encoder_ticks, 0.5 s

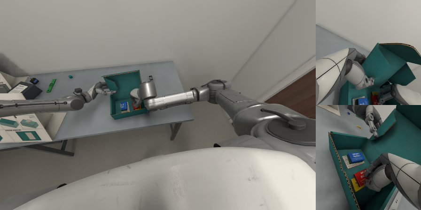R joints 48 32 -77 114 21 -67 61, 538 28 40, 0 0 -100, 81 58 0, 8, tips 17 38 133, 24 61 134, 6 63 135, -11 66 131. L joints 67 65 -103 111 108 22 52, 619 147 126, -3 -94 -34, -100 0 9, 33, tips 15 -30 133, 25 -78 135, 6 -81 134, -11 -79 132. Torso joints 783. Base. Head -13 58. Camera 120 -15 648, 52 -12 -85, -23 -97 0
2594,2416,1171,3346,2285,1282,2738,8,17,38,133,24,61,134,6,63,135,-11,66,131,2808,2791,879,3309,3271,2296,2634,33,15,-30,133,25,-78,135,6,-81,134,-11,-79,132,783,0,0,2048,1895,2705

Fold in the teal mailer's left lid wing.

2587,2413,1167,3337,2273,1290,2739,13,16,35,135,24,64,135,6,65,136,-11,66,131,2815,2776,878,3299,3293,2295,2621,27,15,-33,133,25,-75,135,6,-77,135,-11,-74,132,782,0,0,2048,1895,2705
